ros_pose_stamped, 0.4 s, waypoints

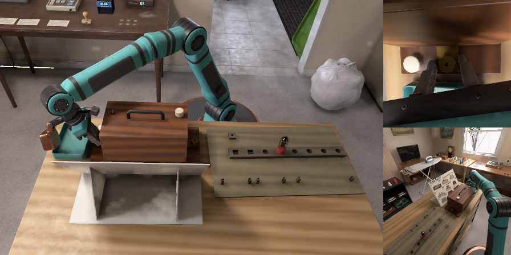R 501 -579 44, -4 45 -89, 100 9 0, 37. Camera 1329 -367 954, -68 11 -72, 11 99 5
pose: {position: {x: 0.5006, y: -0.5791, z: 0.0441}, orientation: {x: -0.656, y: -0.719, z: -0.154, w: 0.170}}
gripper: {position: 0.0374}

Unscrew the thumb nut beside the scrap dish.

pose: {position: {x: 0.4989, y: -0.5768, z: 0.0461}, orientation: {x: -0.914, y: -0.332, z: -0.221, w: 0.081}}
